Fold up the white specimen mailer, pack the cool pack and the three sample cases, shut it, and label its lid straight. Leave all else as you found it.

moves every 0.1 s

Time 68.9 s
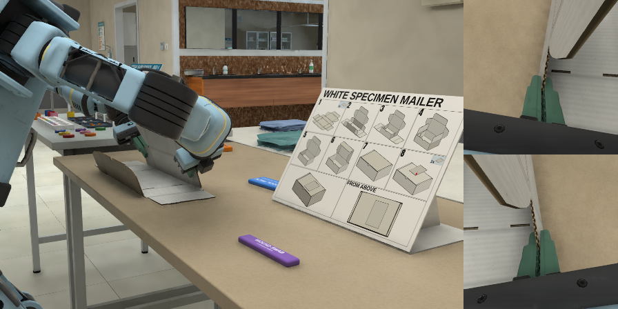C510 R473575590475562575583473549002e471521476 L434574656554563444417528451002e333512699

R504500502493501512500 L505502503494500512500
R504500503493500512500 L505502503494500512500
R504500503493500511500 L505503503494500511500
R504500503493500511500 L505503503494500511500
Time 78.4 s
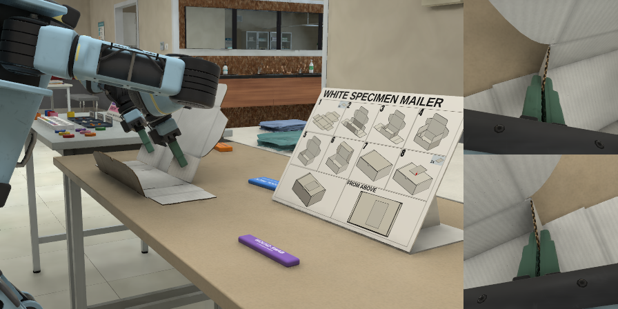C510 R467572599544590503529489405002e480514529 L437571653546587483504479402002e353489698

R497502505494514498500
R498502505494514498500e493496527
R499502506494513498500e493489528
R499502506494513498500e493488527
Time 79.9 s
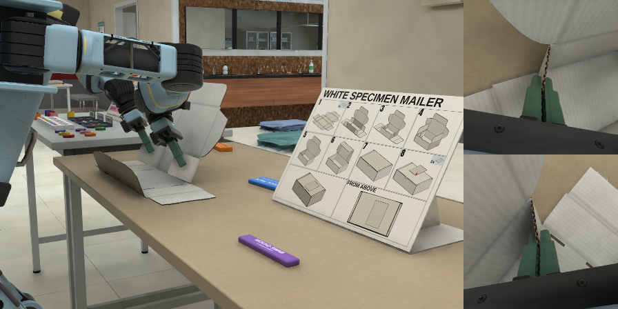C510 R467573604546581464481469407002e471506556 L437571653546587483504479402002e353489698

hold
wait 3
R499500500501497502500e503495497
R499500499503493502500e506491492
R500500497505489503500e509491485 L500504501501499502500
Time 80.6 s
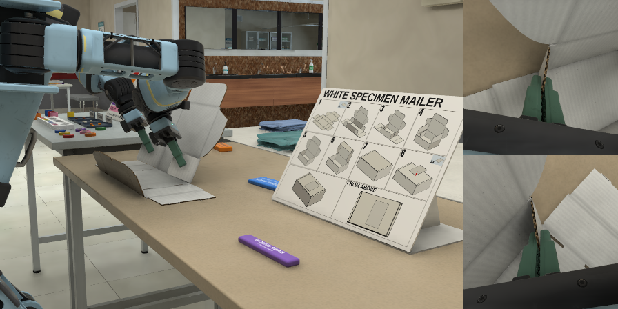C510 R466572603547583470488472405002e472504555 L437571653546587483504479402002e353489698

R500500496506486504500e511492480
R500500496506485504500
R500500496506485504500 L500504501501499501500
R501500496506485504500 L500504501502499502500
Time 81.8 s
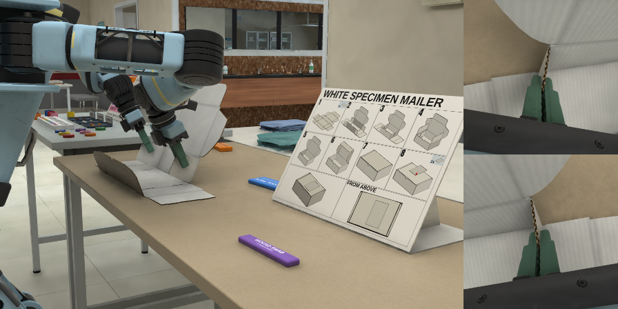C510 R468571597533591526556503417002e484501518 L437571652544590495519485403002e356489697

R503501496505486504500 L500504498503493503500
R502501497504488504500 L500504499503495503500
R502501498503492503500 L500504499502496502500
hold
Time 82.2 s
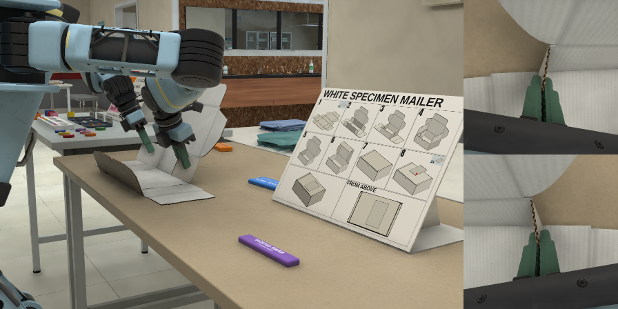C510 R469572596524590536568511427002e484501508 L438571651543590501527488404002e360490695

hold
hold
R500500500499499500538 L500504500501500501538
hold
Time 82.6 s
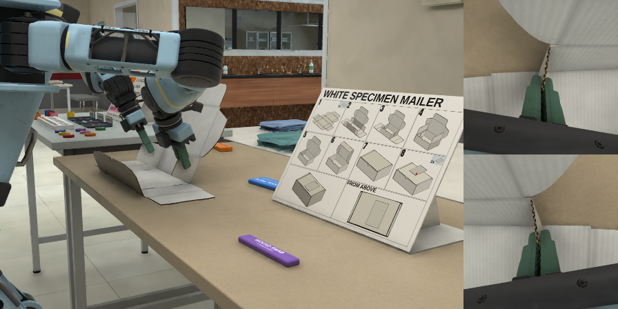C510 R469572596524590536568510428010e484501507 L437571651542591501527489404011e360490695

R500501500500500501500
R501500500
hold
hold
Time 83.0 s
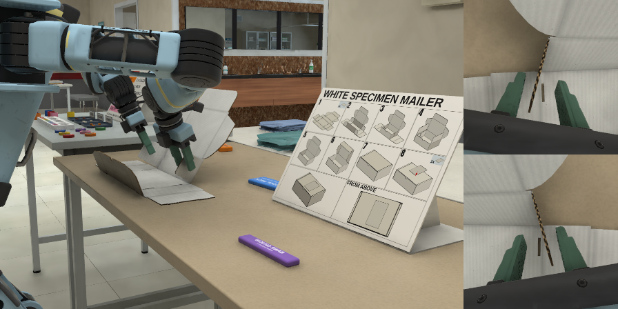C510 R469572595524590536568511427040e484501507 L437572651542591502527489404040e360490695

R499499499e501495502 L499498501
R498495498e501493501 L497495501e498493500
R497490497499500500500 L495490500
R497485495 L494485498
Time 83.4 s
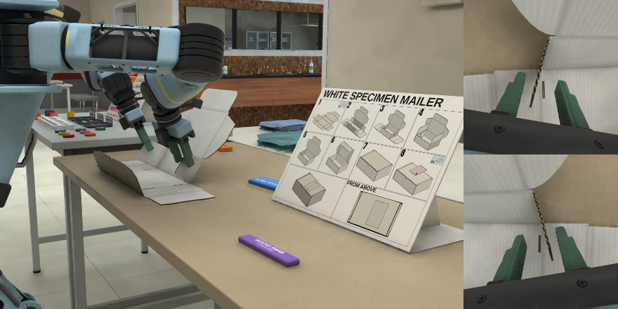C510 R468568594524590536568511427040e484499507 L436568651542591502527489404040e359488695

R496485494 L493485498
R496484494 L492484500
R496485494 L493485500
R497489495 L495489500
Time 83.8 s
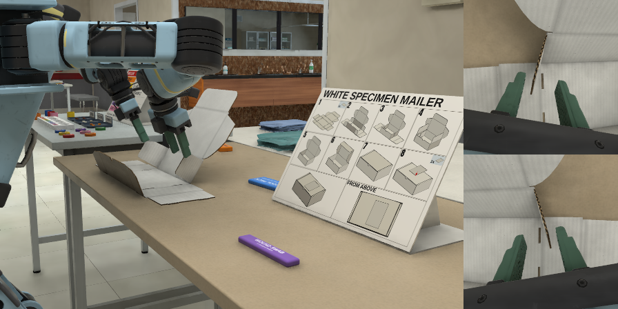C510 R466562592524590535568511427040e484495504 L433562650542591502527489404040e355484696

R498493497 L497493500
hold
hold
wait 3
L499499499
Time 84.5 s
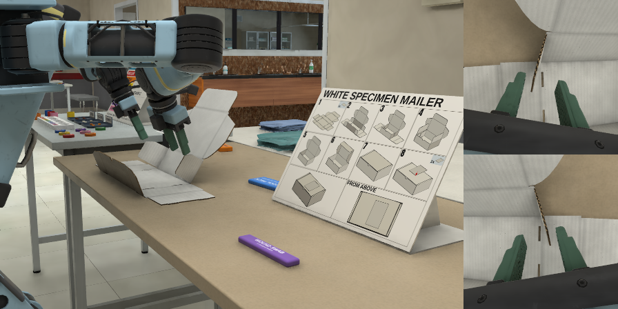C510 R466560591524590535568511427040e484495503 L432561651542591502527489404040e354483697

hold
hold
hold
B495500500
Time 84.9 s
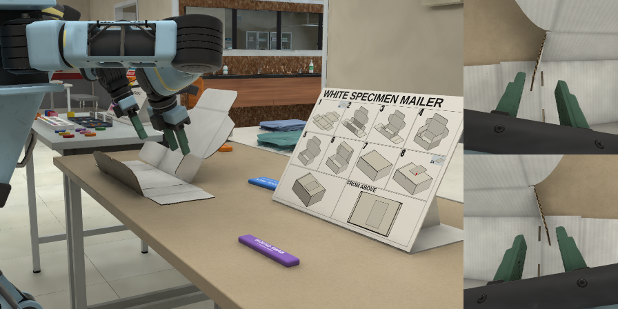C510 R466560591524590535568511427040e484495503 L432560650542591502527489404040e354483697

B483500500
B470500500
L496498498500500500500 B464500500
B468500500
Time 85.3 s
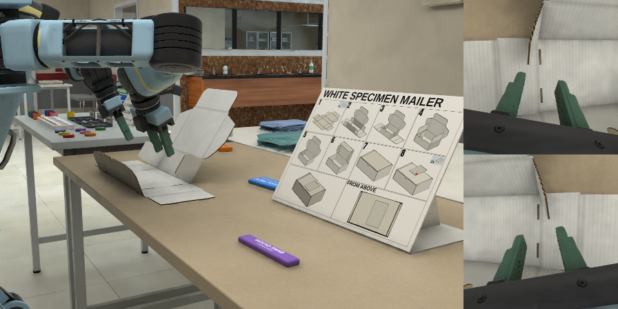C510 R455560584524590535568511427040e474495497 L421560643542591502527489404040e345483690

B483500500
L504502502
hold
hold
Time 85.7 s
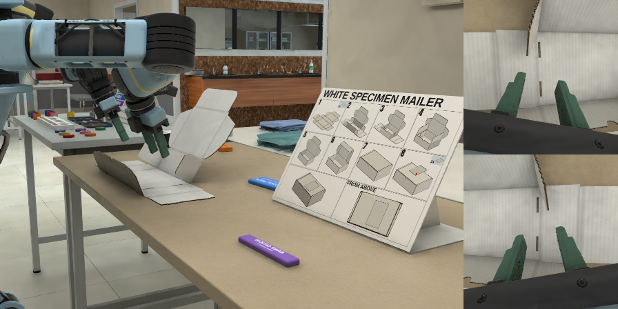C510 R454561583524591535568511427040e471495494 L420561642541591501527489404040e341483688

hold
hold
hold
hold
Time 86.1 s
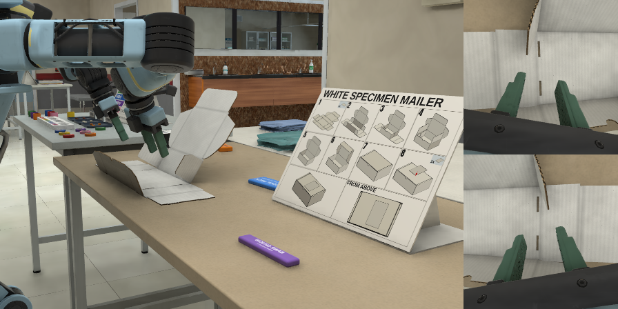C510 R453560583524590535568511427040e471495495 L420560642542591501527489404040e342483688

R501500498501503502500 L499500502501502499500
R501500494502506504500 L496500503501505498500
R502500491503509507500 L494500504502508498500
R503500489503511509500 L493500506503510497500
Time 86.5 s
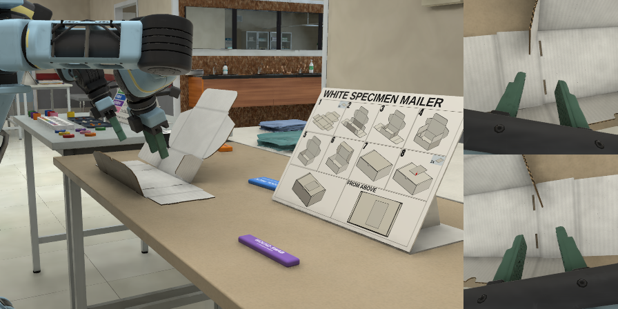C510 R454560580520591536558518421040e470496491 L418560643544590500517491402040e338484689

R503500488503512509500 L492499506503511496500
R502500488504512509500 L491500506503511497500
R501500488504512510500 L492500505503511497500
R502500489504512510500 L493499505503510496500
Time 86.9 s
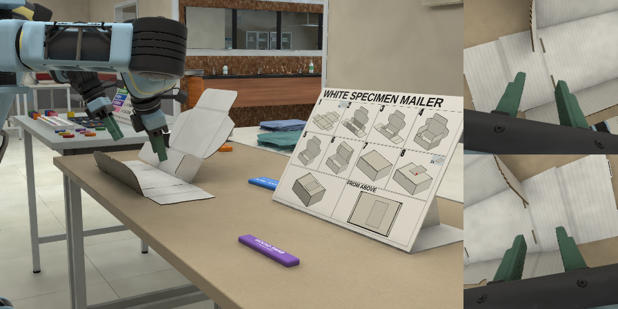C510 R455560575514592538539530413040e468497482 L414560646549587496500495400040e330485691

R501501490504512509500 L493500505503510496500e484499502
R500501490504512509500 L492501504503511497500
R499500491504512509500 L492500503503511497500
R499500492504512510500 L492500502503511497500e483507502
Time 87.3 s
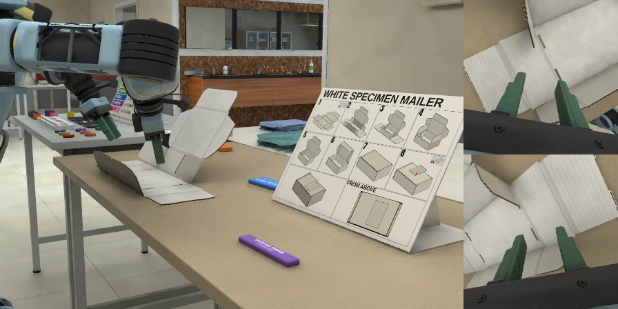C510 R455561570508591541517540410040e466499474 L411560647552585492484501401040e323485692

R498501493504512510500 L492500502503511497500e482510502
R497501494503512509500e495500489 L493501501503511496500
R496500495503512509500e495498490 L494500501503511496500
R496500496504512509500 L494500501503510497500
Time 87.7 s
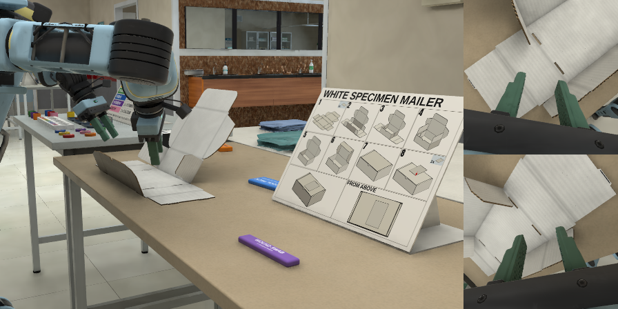C510 R454561568503589545494545411040e463499468 L407560648555582487467507406040e316487692

R495502496504512510500 L493501500503510497500e486508500
R494501497504512510500 L493501499503511496500e484512500
R494501498504512509500 L493501499503511497500e486508500
R494502498504512509500 L494501498503511497500e489504500
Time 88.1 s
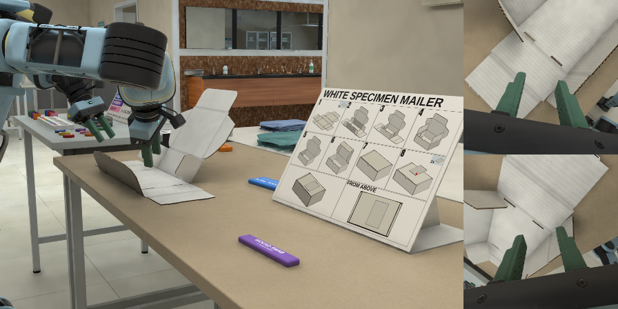C510 R451561567499586550471548417040e461501464 L404560647557580482453513413040e310490692

R494502496504512509500 L494502498503511496500e489505499
R493503496504512510500 L493503497503511496500e487508499
R493502497504512510500 L492503497503511497500
R492504497503512509500 L491505498503510497500
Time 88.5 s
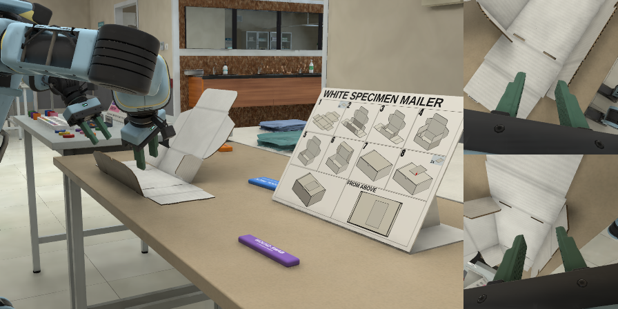C510 R448563565496583556449546427040e458502460 L401562646557578476440520423040e305493691

R492504497503512509500 L492504498503510497500
R492504497504512509500 L492504496502511497500
R492504497504512509500 L492504496503511496500e490507498
R491504497504512510500 L492505496503511496500e490508498
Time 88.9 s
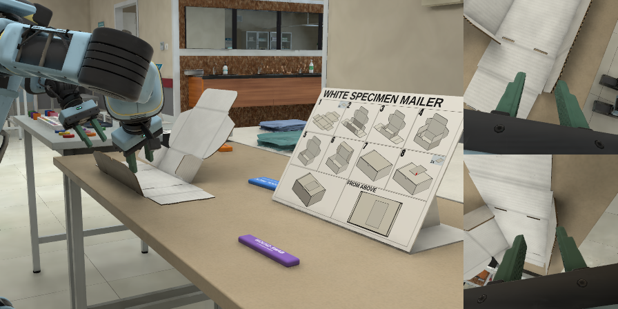C510 R444564564496579561430541441040e455504456 L397564645557577470429527435040e301494691

R491505497504512510500 L491506495503511497500
R491505496504512509500 L492506495503510497500
R492504497503510507500 L494505495502508498500
R495503499502507505503 L496503496501506498503
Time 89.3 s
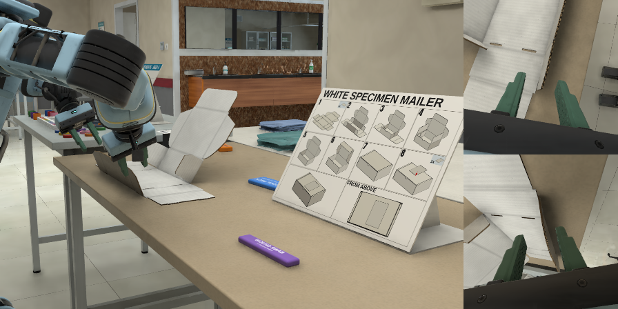C510 R440566562497576565417534456040e453505453 L395566642556575465422533446040e298496690

R498505502 L500505497501503499500
R499507505500501501489 L504507496501501500492
R499511509500500500500 L507510495
R500514511500500500494 L509513494500500500491
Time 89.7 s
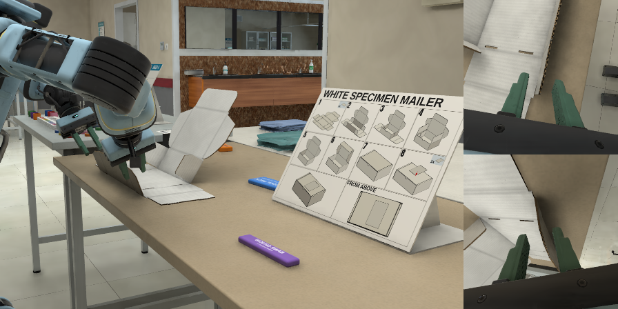C510 R440570565497575566416533458027e454508455 L396570641555575465421533448027e302497691

R500515512 L510514493
R500513512 L510514494
R499510509 L508511495
R499507506 L506507497
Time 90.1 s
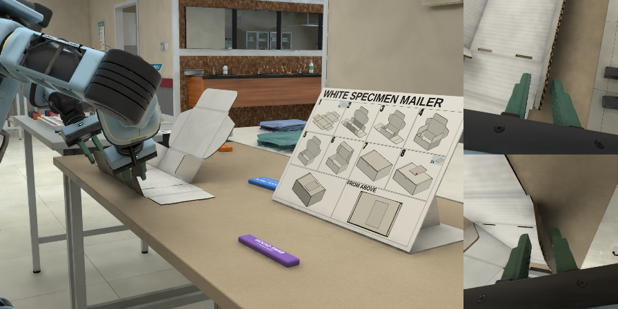C510 R440575570496575566416533458027e457513461 L401575638555575465421533448027e309500692

R500504503
R500501501500500500503 L500501500500500500503
hold
R500500500500500500470 L500500500500500500470
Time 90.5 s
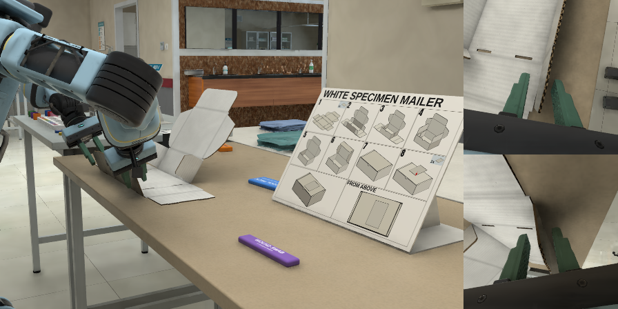C510 R440576570496575566416533458030e457513462 L401576638555575465421533448030e310500692

R500500500 L500500500
hold
hold
hold
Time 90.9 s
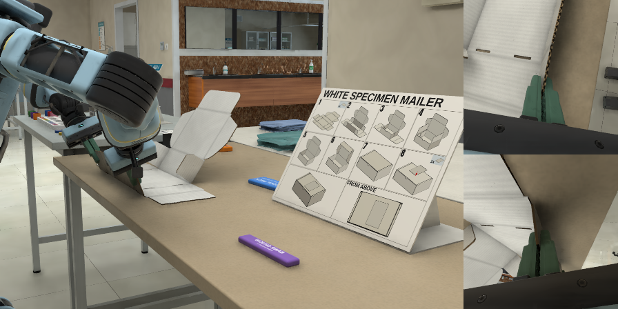C510 R440576570497575566416533458002e457513462 L401576638555575465421533448002e310500692

hold
R501500500500498500500 L501500501501503501500
R501499500499497499500 L502499501502507501500
R502499501499496499500e500501500 L503499502503511502500e511492501
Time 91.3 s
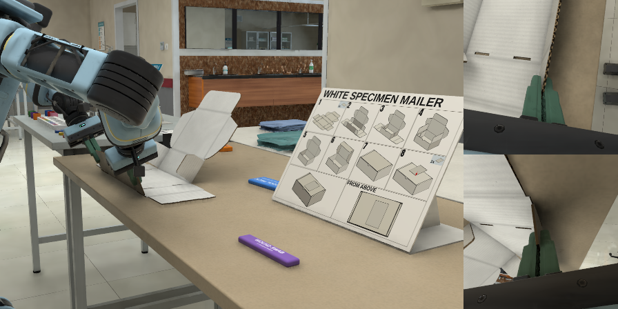C510 R440576570495576565417534455002e458513462 L401575638552577462417534455002e312499692

R502499501499495500500e500502500 L504498503504514503500e514492501
R502499501498494500500 L505498503505515503500
R502498501498494499500 L505499502505516503500
R502499501498494499500 L505499502505516503500
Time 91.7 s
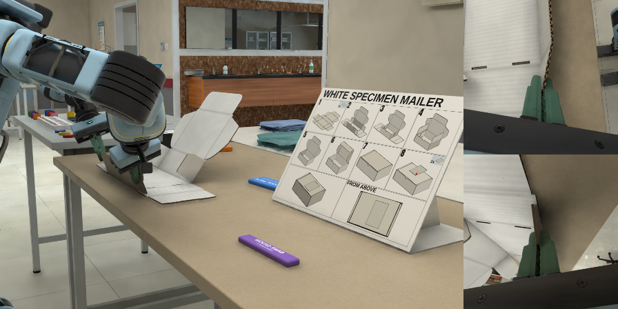C510 R441575571490578562422533447002e458513463 L404575639538581456408532478002e319496692

R502499501498494500500 L505499502505515503500
R502499501499495500500 L505499501505515503500
R502499501499495499500 L505499500505516503500
R502499501498494499500 L505498500505516503500
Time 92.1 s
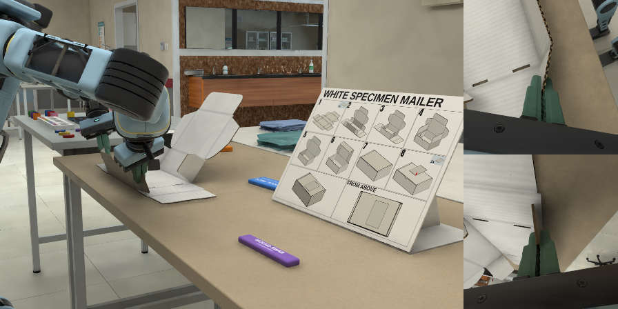C510 R442575572486579559427532440002e460512465 L406574639524586455404528503002e327495692

R502499501498494499500 L505498500505515503500e523494496
R501499500498494499500 L506499500505515503500
R501499500498494499500 L506499499505516503500
R502499501498494499500 L505500499505516503500
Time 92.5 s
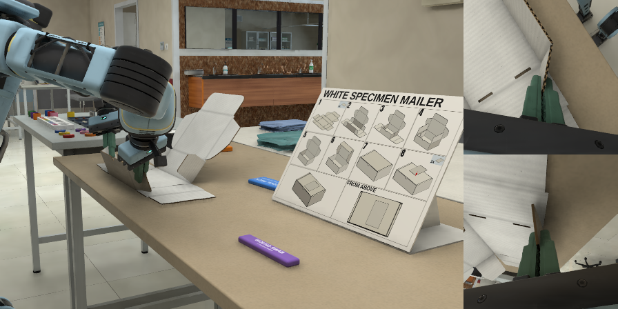C510 R442575572482581556433531432002e461511467 L408573639509590457407523527002e336494690

R502499502498494499500 L505500499505515503500
R501499502498494500500 L504499498505515503500
R501499501498494500500 L504499498505515503500
R501499502498495499500 L505499497505516503500
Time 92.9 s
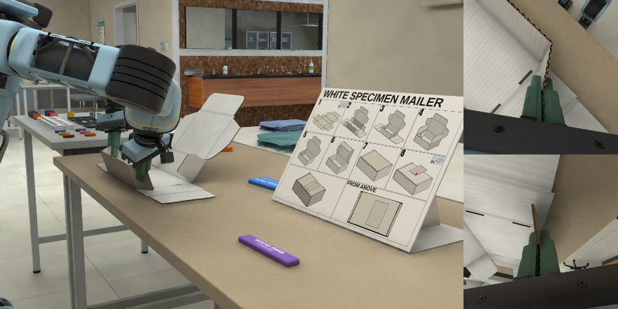C510 R443574573478583551440530426002e463510470 L410573638496593462415516550002e346493687

R501499502498495499500 L505500497505516503500e524494490
R502500502498494499500 L505500496505515502500
R501500501499494499500 L505500496505515502500
R501499501498494499500 L505500496505515503500
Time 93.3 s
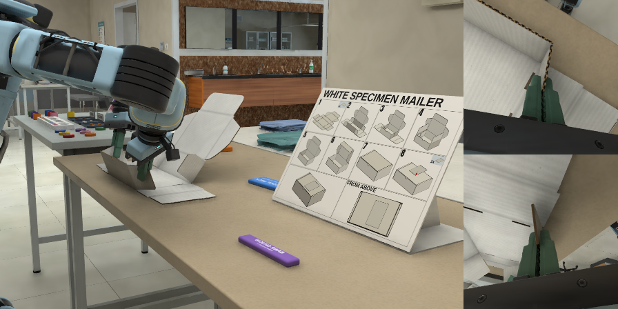C510 R443574573475585547447529420002e464510472 L413572637484595472429509570002e356491683

R501499502498494500500 L505501496505515503500
R501499502498495500500e504496508 L504501495504515503500
R500499502499495500500e503496508 L503500495504515503500
R500499502499494499500 L503500495505515502500
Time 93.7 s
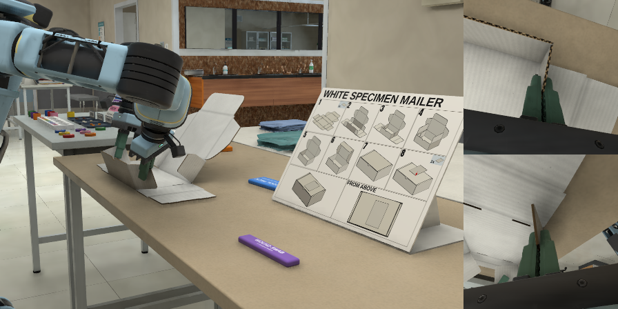C510 R444574574472586542454526415002e465509476 L414572635474595483448501585002e365490678

R501499502499494499500 L502500495505515502500
R501500502498494500500 L502501495504515503500
R501500502498494500500 L503500495504515503500
R501500502499495499500 L502501495504515502500
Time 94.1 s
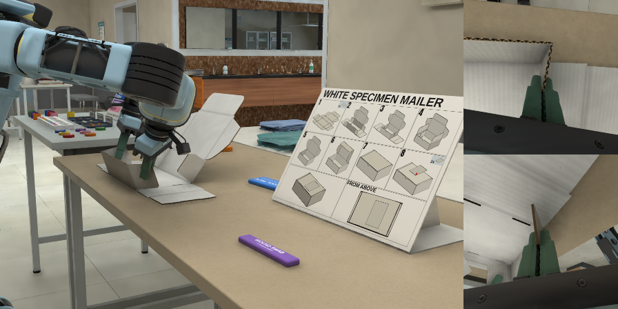C510 R444574575469587537462525411002e466508479 L415572632467594496470493595002e372490672

R501499503499495499500 L502501495504515502500
R501499503498494499500 L502501495504515503500e515496485
R501499503498494499500 L502501495504515503500
R500500503499494499500 L501501494504515503500
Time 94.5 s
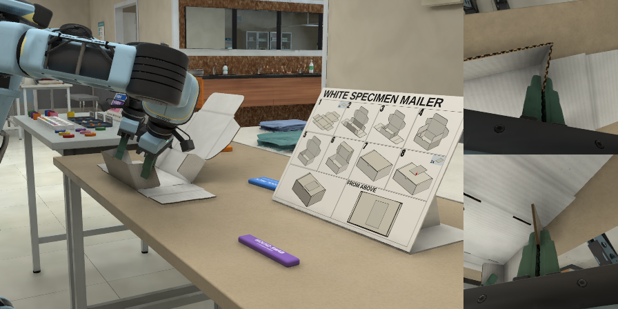C510 R445574576467589532471522407002e468508483 L416573630464593510494487599002e378488666

R501500503499495499500 L500501494505515502500
R501500502499495499500 L500501494504515502500
R500500502498495500500 L499501494504515503500
R500500502498494500500 L499501494504515503500
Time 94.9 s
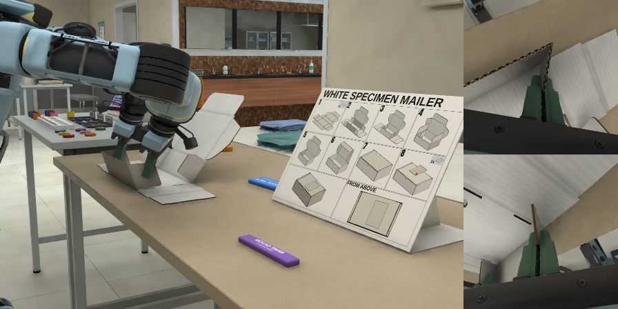C510 R445574577465590527479520404002e468508486 L416573628465590525518480596002e383488660

R500500502499495499500 L499501494504515503500
R500500502499496499500 L499501495503512502500
R500499502499497500500 L499500496502508502500
L499500498501504501500
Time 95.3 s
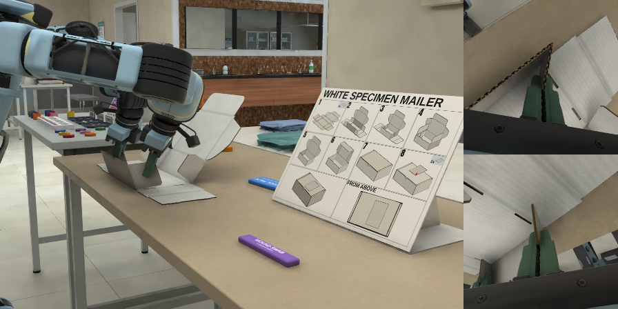C510 R445573577464590523485519403002e469508489 L415573626467588535534477591002e386488656

hold
L500500499
R500500500500500500500
R500500501499498499500 L501499500499496499500
R500499502499495499500 L501499502498492499500
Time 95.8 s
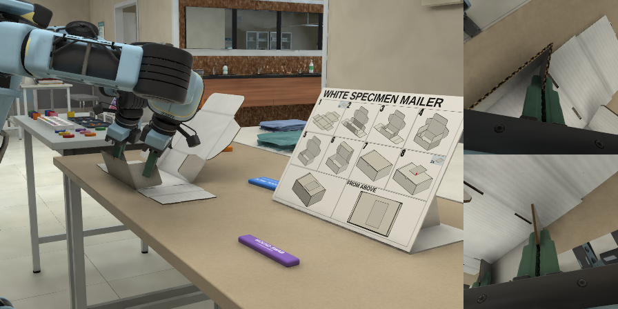C510 R445573577464591522487519403002e469508490 L415573626467588534533477592002e386488656

R499499503498492499500 L501499504496489499500
R500500504497490498500 L501499505496486498500e493499510
R500500505497489498500e503495518 L501499505496485498500
R500499504497490498500 L501499504496486498500
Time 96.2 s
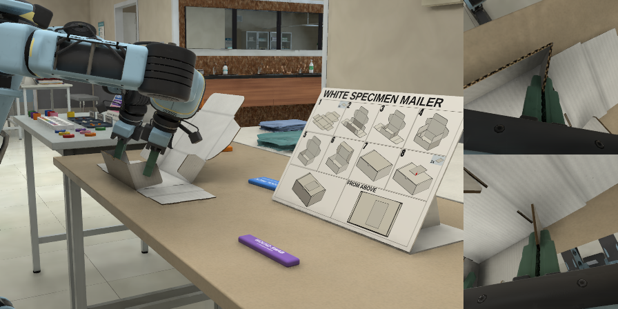C510 R445573579463592513501515401002e470507496 L416573628464591522514481597002e383487660

R500499503498494499500 L500499503497491499500
L500501501499497500500
hold
L500500499
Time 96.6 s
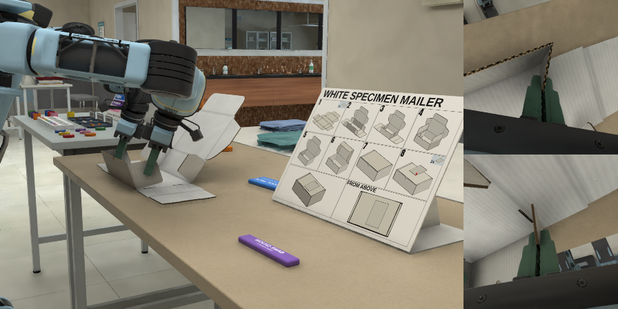C510 R445573579463593510507513401002e471507499 L416573629464592518506484598002e382488662

R500500500500499500500 L500500500500499500500
R499500502499495499500 L500500502498493499500
R499500504498491498500 L500500505497487498500
R499499505497489498500 L500500506496485498500
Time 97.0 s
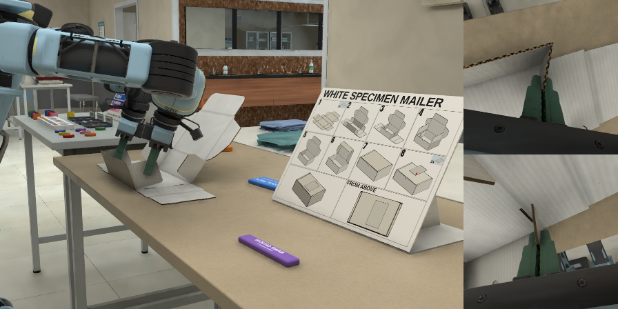C510 R445573580464593505514511402002e471506502 L416573630464593512496486599002e379488665

R499499504497489498500 L500499505496485498500
R499500503497489498500 L500499505496485498500
R499500504498489499500 L499499505496485498500
R499500504497489498500 L498500505496485498500
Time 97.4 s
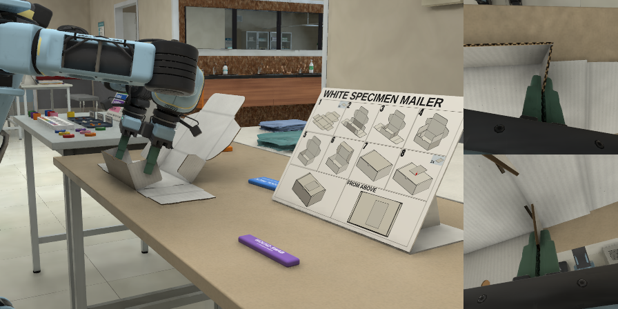C510 R445573582466594495531506405002e471506509 L416572632466594498473493596002e374490670

R499500504497489498500 L498500505496486498500
R499500504497488498500 L498500504497487498500
R499500505497486498500 L499500504497488498500
R498500505496485498500e497494522 L499500504497489499500
